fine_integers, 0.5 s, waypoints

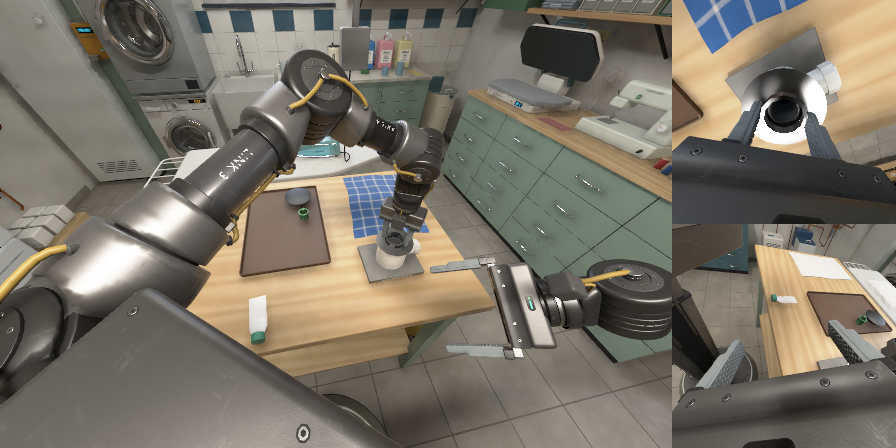R 345 -56 261, -26 85 -45, 78 46 42, 110. L 585 69 119, 0 0 -100, -4 -100 0, 56. Base. Camera 122 36 622, 62 31 -72, 45 -90 0
34492,-5611,26133,-8542,-20584,-10532,11000,58489,6949,11939,-31398,650,27,5565,0,0,0

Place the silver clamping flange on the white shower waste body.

34485,-5598,26132,-8548,-20582,-10532,11000,58448,7006,11771,-25821,17869,13,4399,-2,0,-4
